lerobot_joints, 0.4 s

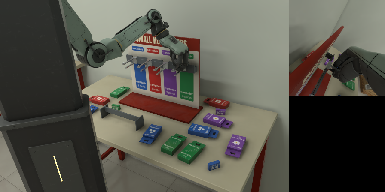R joints 58 21 86 -34 -95 73, 289 -546 1026, 6 -3 -100, -73 -68 -2, 0, tips 20 47 147, 30 63 149, 8 60 148, -14 51 67. Torso joints 843. Base. Camera -857 -204 1522, 87 -12 -47, -18 -98 -9
{"j1.pos": 58.4, "j2.pos": 21.0, "j3.pos": 86.4, "j4.pos": -34.2, "j5.pos": -94.9, "j6.pos": 72.8, "grip.pos": 0, "thumb_x.pos": 19.9, "thumb_y.pos": 46.6, "thumb_z.pos": 147.4, "index_x.pos": 30.2, "index_y.pos": 62.6, "index_z.pos": 149.2, "middle_x.pos": 8.2, "middle_y.pos": 60.4, "middle_z.pos": 147.6, "ring_x.pos": -13.5, "ring_y.pos": 51.5, "ring_z.pos": 67.3, "t1.pos": 842.7, "forward.pos": 0.0, "left.pos": 0.0, "turn_left.pos": 0.0}

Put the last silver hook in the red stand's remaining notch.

{"j1.pos": 58.4, "j2.pos": 21.0, "j3.pos": 86.5, "j4.pos": -34.2, "j5.pos": -94.9, "j6.pos": 72.8, "grip.pos": 17, "thumb_x.pos": 19.8, "thumb_y.pos": 34.0, "thumb_z.pos": 148.0, "index_x.pos": 30.8, "index_y.pos": 77.6, "index_z.pos": 149.3, "middle_x.pos": 8.2, "middle_y.pos": 75.2, "middle_z.pos": 148.8, "ring_x.pos": -13.5, "ring_y.pos": 50.0, "ring_z.pos": 72.3, "t1.pos": 842.7, "forward.pos": 0.0, "left.pos": 0.0, "turn_left.pos": 0.0}
